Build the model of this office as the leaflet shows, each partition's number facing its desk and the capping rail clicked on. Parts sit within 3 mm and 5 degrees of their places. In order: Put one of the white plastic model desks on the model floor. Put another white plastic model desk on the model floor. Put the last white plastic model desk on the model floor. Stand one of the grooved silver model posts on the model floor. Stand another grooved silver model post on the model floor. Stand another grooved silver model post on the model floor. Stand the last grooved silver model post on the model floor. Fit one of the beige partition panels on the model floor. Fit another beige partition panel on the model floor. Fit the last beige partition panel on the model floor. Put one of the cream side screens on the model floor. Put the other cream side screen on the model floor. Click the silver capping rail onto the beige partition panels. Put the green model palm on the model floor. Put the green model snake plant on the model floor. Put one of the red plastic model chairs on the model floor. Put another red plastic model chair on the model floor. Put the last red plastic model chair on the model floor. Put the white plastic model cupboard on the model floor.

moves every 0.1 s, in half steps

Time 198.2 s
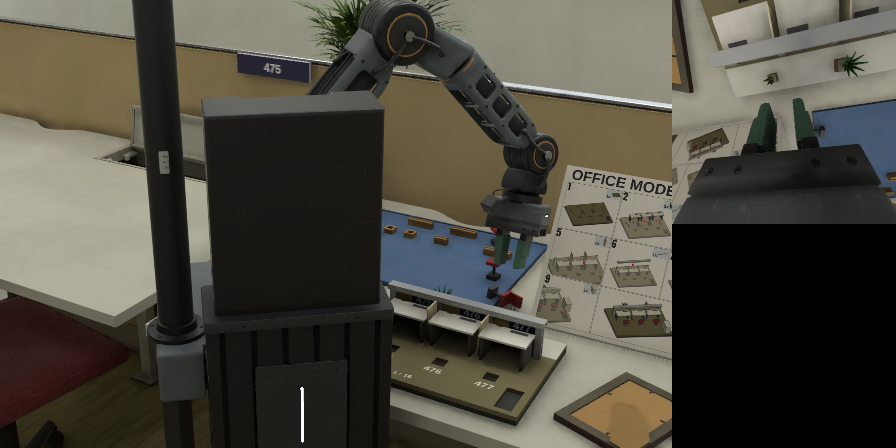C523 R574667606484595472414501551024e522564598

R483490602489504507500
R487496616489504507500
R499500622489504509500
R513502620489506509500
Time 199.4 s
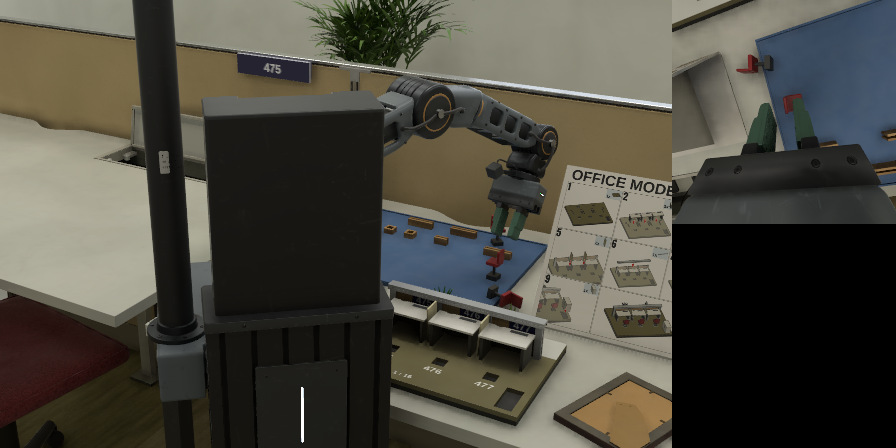C523 R581677656469585457418500558024e535603629

R500518500
R500508500
hold
hold
hold
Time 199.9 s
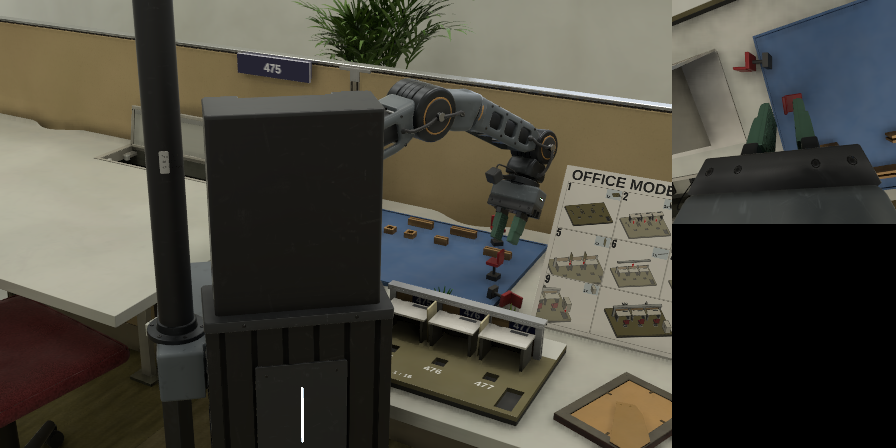C523 R581679656469585457418500558024e535605629

R499502497
R497506495
R499508497
R498510499
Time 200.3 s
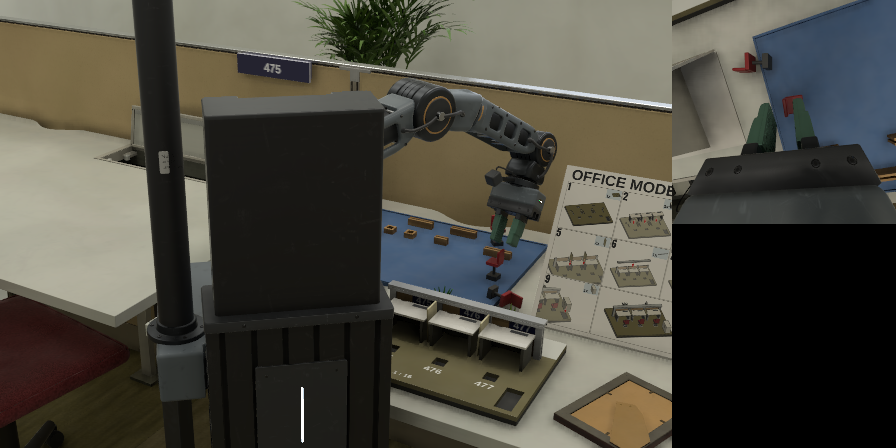C523 R581680656470585457418500558024e535604629

R498512499
R499512497
R501510498
R500510500
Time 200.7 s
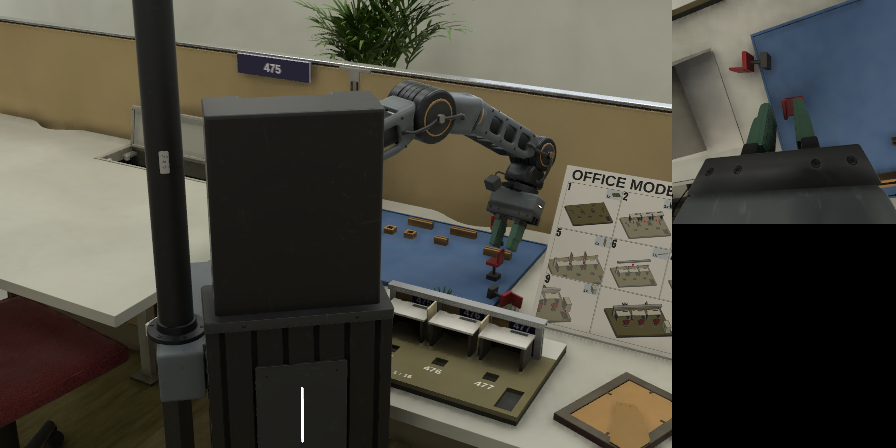C523 R581683655469585457418500558024e535606629

R500510500
R500512500
R500512500
R500512500
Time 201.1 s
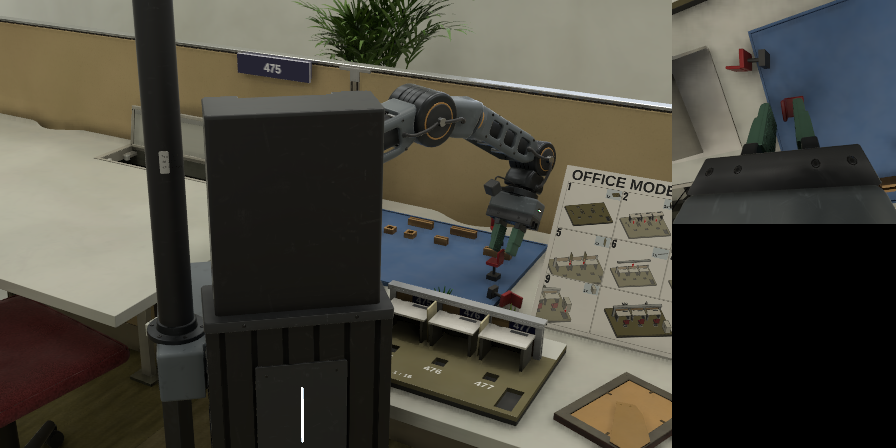C523 R581685655469585457418500558024e536607629

R500510500
R500510500
R500510500
R500510500
